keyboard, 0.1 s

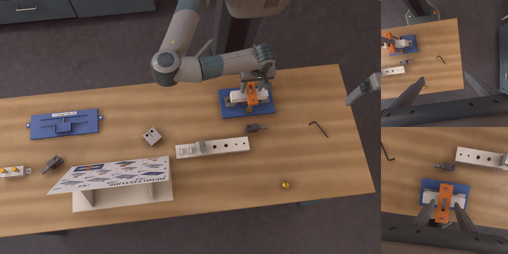R 258 1264 596, 1 100 0, -99 1 -12, 62. L 609 1037 450, 0 100 0, 99 0 12, 128. Base. Camera 1413, 0 95 32, 100 0 0

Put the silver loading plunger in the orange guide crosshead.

R> a7 r9 s9
